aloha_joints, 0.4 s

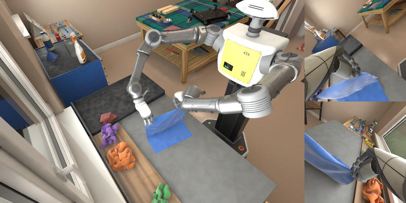R joints 88 49 -119 71 -13 40 88, 694 -149 184, 0 0 -100, 12 99 0, 0, tips 18 44 133, 25 59 135, 6 58 134, -11 54 131. L joints 96 31 -109 99 -59 19 144, 455 -116 198, 0 -2 -100, 12 99 -2, 0, tips 17 -41 135, 24 -54 136, 6 -53 136, -11 -52 131. Torso joints 788. Base. Camera 1027 448 1061, -37 -59 -72, -81 59 -7
[1.676, 0.542, -1.899, 1.732, -1.024, 0.339, 2.516, 0.00, 0.017, -0.041, 0.135, 0.024, -0.054, 0.136, 0.006, -0.053, 0.136, -0.011, -0.052, 0.131, 1.544, 0.851, -2.083, 1.237, -0.228, 0.700, 1.542, 0.00, 0.018, 0.044, 0.133, 0.025, 0.059, 0.135, 0.006, 0.058, 0.134, -0.011, 0.054, 0.131, 0.788, 0.000, 0.000, 0.000]

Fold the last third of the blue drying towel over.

[1.803, 0.560, -1.910, 1.778, -0.985, 0.324, 2.634, 0.00, 0.020, -0.066, 0.125, 0.021, -0.041, 0.130, 0.005, -0.045, 0.131, -0.011, -0.052, 0.131, 1.614, 0.874, -2.081, 1.225, -0.238, 0.816, 1.539, 0.00, 0.019, 0.061, 0.126, 0.022, 0.047, 0.130, 0.006, 0.054, 0.132, -0.011, 0.055, 0.131, 0.788, 0.000, 0.000, 0.000]
